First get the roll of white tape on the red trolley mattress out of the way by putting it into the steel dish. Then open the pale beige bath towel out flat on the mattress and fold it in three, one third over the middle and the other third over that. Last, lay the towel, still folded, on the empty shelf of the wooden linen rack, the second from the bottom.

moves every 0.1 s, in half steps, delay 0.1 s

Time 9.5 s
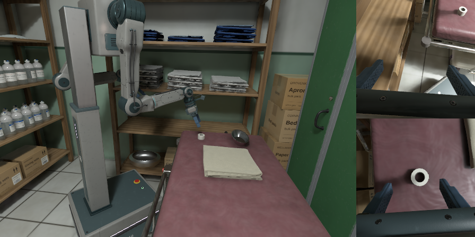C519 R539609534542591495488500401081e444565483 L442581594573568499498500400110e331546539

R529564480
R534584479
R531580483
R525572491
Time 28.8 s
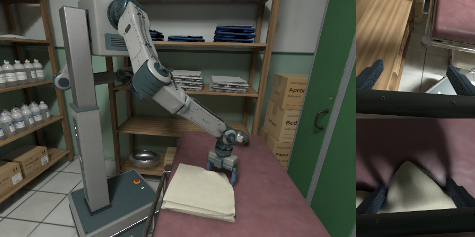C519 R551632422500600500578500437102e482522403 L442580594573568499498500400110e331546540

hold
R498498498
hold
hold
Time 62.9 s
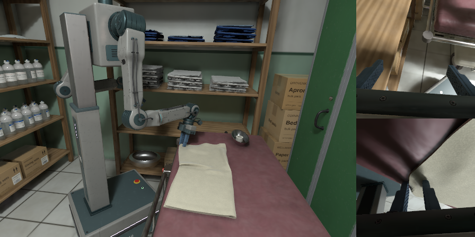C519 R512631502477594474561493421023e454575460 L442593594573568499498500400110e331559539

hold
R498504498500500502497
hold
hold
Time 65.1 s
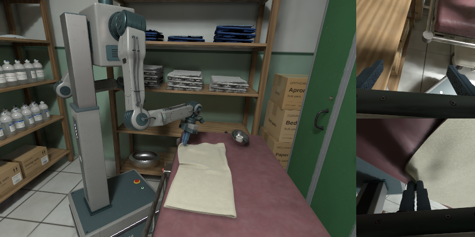C519 R515626497476595480564500423004e458573451 L442593594573568499498500400110e331559539

R560436394494478501500
R565434389490476502500
R569434390489472504500
R576436393489470504500
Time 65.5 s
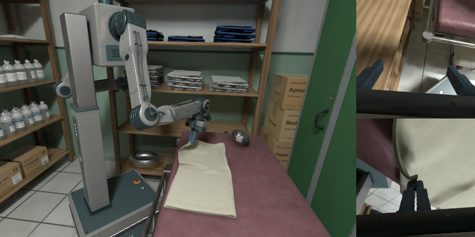C519 R525616480477594475572499431004e470564433 L442593594573568499498500400110e331559539

R583438397487470505500
R588440402487470505500
R594446411489468504500
R600452420491468504500
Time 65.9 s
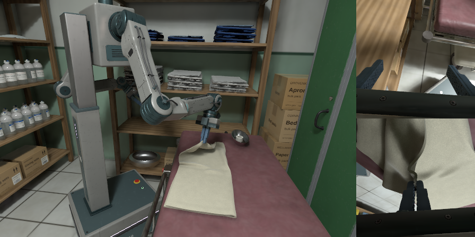C519 R538606463480591465583497444004e484551420 L442593594573568499498500400110e330559539

R604462438495468503500
R605472452498468502500
R604484470502466502500
R607494484506462501500
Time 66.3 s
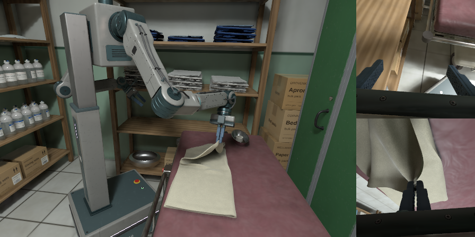C519 R556601453484590460591498460003e494543418 L442593594573569499498500400110e330559539

R607502494508460500500
R608508500510458498500
R607510503507458496500
R609510504505456495500
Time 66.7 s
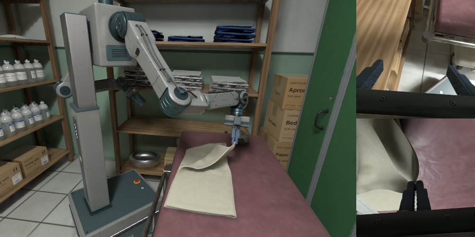C519 R573602451492592461598501480003e501544424 L442593594573569499498500400110e330559539

R609508504501456494500
R609508506498456492500
R608508507494456491500
R606508509492456491500
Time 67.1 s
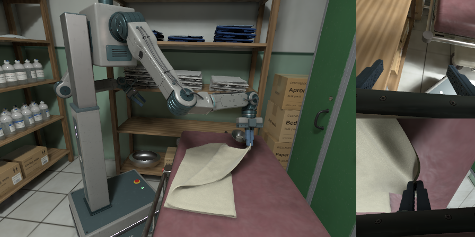C519 R592603452503592462600499504004e507546433 L442593594573569499498500400110e330559539

R602510512490456492500
R599512516488458492500
R589518527486458493500
R581522536484460493500
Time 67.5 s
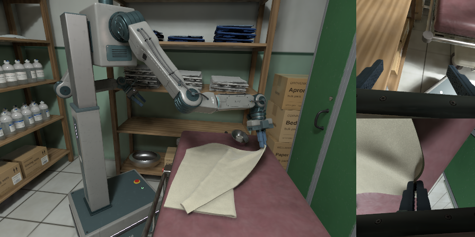C519 R609606453515590459596496527004e514548445 L442593594573569499498500400110e330559539

R569530549484462493500
R561536559485462495500
R551544569485462495500
R543548579487464497500
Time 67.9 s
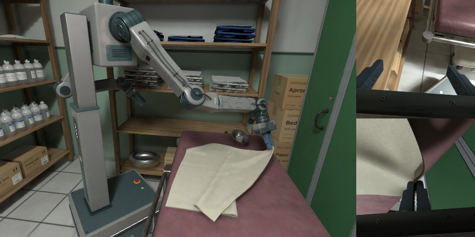C519 R620611460526586456588497547004e519548459 L442593594573569499498500400110e330559539

R538552584487464495500
R536552587489462494500
R534552587488460492500
R534550587490458490500
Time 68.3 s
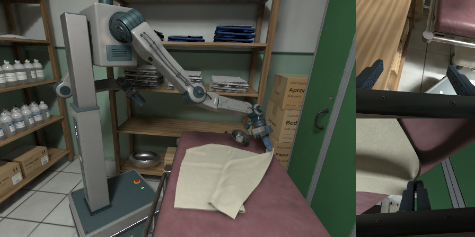C519 R627620473537582456577500564004e523548475 L442593594573569499498500400110e330558539

R532550587492454489500
R531546581494454489500
R521532561496464493500
hold
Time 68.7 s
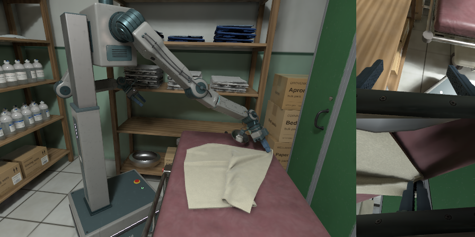C519 R633629486551577463559500581004e526544488 L442593594573569499498500400110e330558539

R499506515500492498500
hold
hold
hold
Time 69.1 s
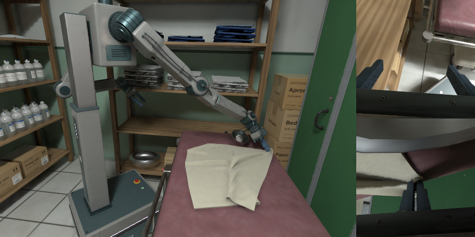C519 R634629489555576465554500584004e528542491 L442593594573568499498500400110e330558539

hold
R500498500500500500500
hold
hold
hold
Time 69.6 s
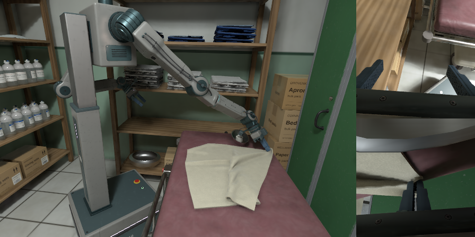C519 R634629489555576465554500584004e528542491 L442593594573568499498500400110e330559539

hold
hold
R498498500500500500500
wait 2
R498498498
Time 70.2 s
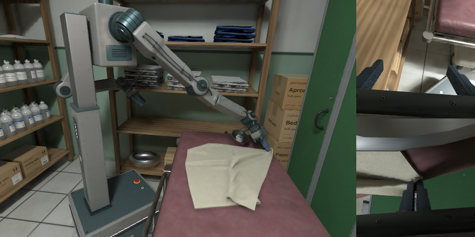C519 R634629489555576465554500584004e528541492 L442593594573568499498500400110e330559539

R498498498500500500526
hold
hold
hold
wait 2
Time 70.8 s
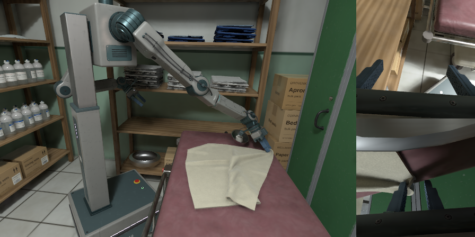C519 R635629490555576465554500584030e528541492 L442593594573569499498500400110e330558539

hold
R501484504502502502500
R508464511
R505442503504502501500
R492426489505500503500
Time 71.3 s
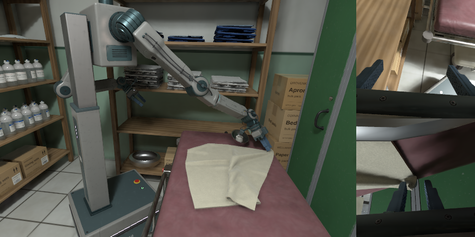C519 R635626491554577465554500584030e528542491 L442593594573569499498500400110e330558539

R469424468507502507500
R446438444511502514500
R425458422517504523497
R411474406520506529500
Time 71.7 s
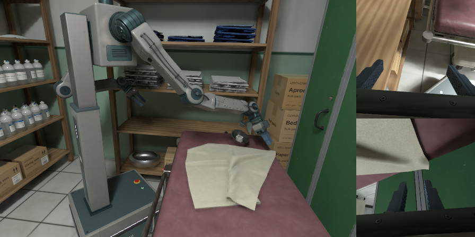C519 R631616485550580468556499583030e520550478 L442593594573569499498500400110e330558539

R404480401523506532500
R402482400523506532500
R400480398525506532500
R400480398525506532500
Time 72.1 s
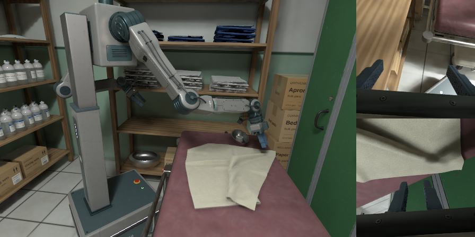C519 R616613469535591477559498581027e513552454 L442593594573569499498500400110e330559539

R401480396523506534496
R401480396523508534500
R401480396523508534500
R401480398525508532500
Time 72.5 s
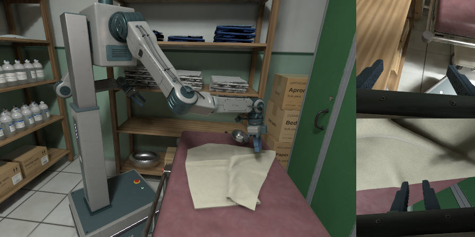C519 R600610452517598489562498579023e508543430 L442593594573568499498500400110e330559540

R400482398525508532500
R400486400524508530500
R398492402522508530497
R397500405522508528500
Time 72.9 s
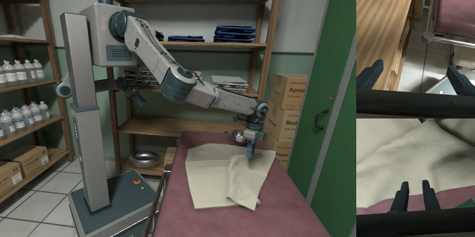C519 R584608436500600502565499576023e503526409 L442593594573568499498500400110e330559540

R395506407522510526500
R396514409523510524500
R394520411523510522500
R394524413521510522500
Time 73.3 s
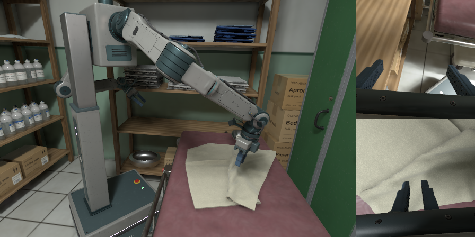C519 R567610421486598515568499573020e501508398 L442593594573568499498500400110e330559540

R393526414521510522500
R393528416520510520500
R391528416520510520500
R391528416520510520500
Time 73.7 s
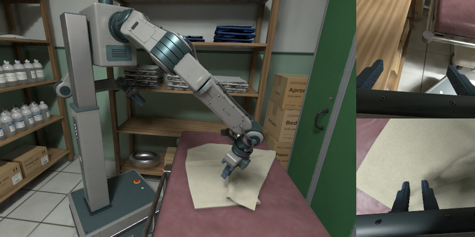C519 R550615407475593527572499569020e498502393 L442593594573568499498500400110e330559540

R394530420520510520500
R403534426518508519500
R416542440515506515500
R441554461510504510500
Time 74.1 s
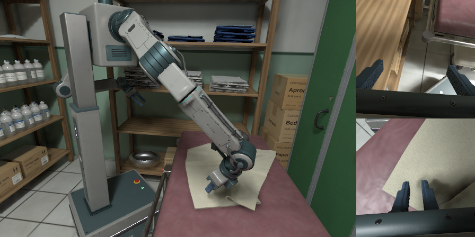C519 R533621394467586539576499565020e490509392 L442593594573568499498500400110e330559540

R461558481
R481544496
hold
hold
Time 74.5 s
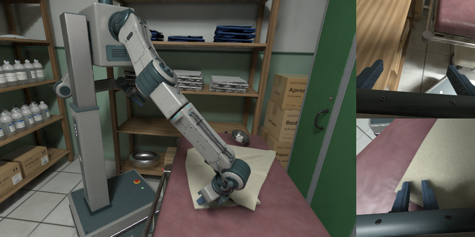C519 R527629390465583543577499564020e486522397 L442593594573569499498500400110e330559540

hold
hold
hold
hold
R498498500
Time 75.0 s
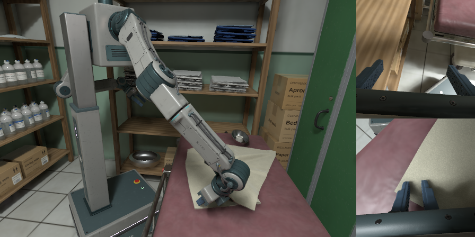C519 R527630390465584543577500564020e486523397 L442593594573568499498500400110e330559540

R487498497
R474498491
R454498487
R440498484
R429498480
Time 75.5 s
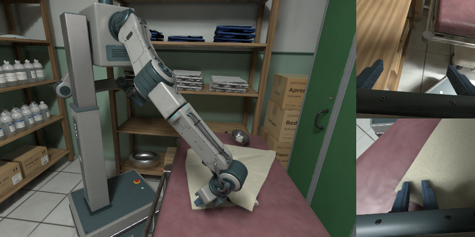C519 R524630389465584542577500564020e484521396 L442593594573568499498500400110e330559540

R424498479
R424498479
R424498479
R430498480500500502500
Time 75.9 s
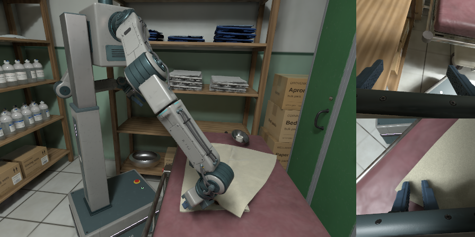C519 R513630386465584542577500564020e479516391 L442593594573568499498500400110e330559540

R439498482
R455498489
hold
hold
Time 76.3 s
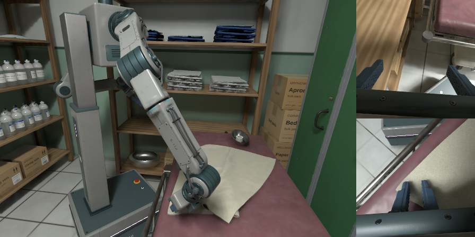C519 R503630382465583543577500564020e475512388 L442593594573568499498500400110e330559540

hold
hold
hold
R508472498496500501503
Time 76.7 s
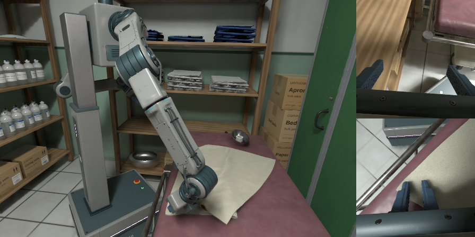C519 R501630382465583543577500564020e475511388 L442593594573568499498500400110e330559540

R519448494493500504512
R544428487484502511500
R565422480475502517519
R583422475471504520500
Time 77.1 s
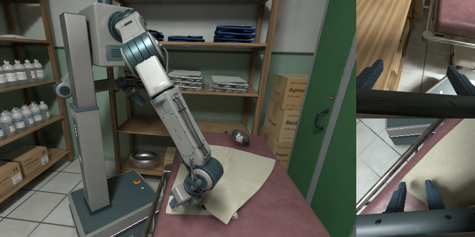C519 R505622381462584538577506563040e479503386 L442593594573568499498500400110e330559540

R590422471471504518505
R594426472478506511500
R596430472486506501500
R601436475498508490500
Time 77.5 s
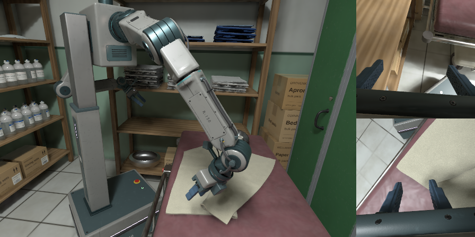C519 R520610376455585527578522559045e492494389 L442593594573569499498500400110e330559540

R603440477508508480500
R606442478516510470500
R602446479520510467500
R572460485515508474500
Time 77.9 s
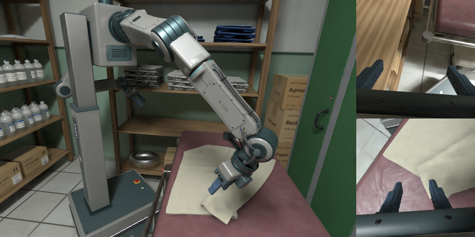C519 R538601372467588532582511556045e498492391 L442593594573568499498500400110e330559540

hold
hold
R500496502
hold
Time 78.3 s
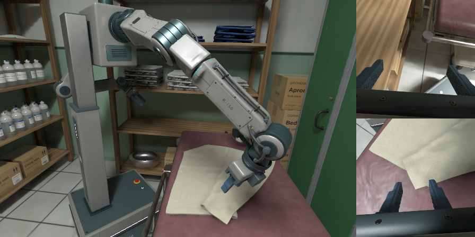C519 R545597370475589538584501554045e499495392 L442593594573568499498500400110e330559540

hold
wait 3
R496494503
hold
hold
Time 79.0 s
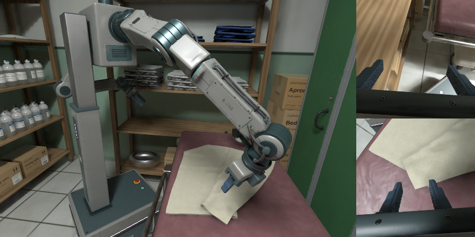C519 R545597370475589538584501554045e499495392 L442593594573568499498500400110e330559540

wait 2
R498500502 L498502500
R498510502e500516500 L498514500e504516497
R498528502e500532500 L498532500e504534497
R498546502e498554500 L500550502e504550497
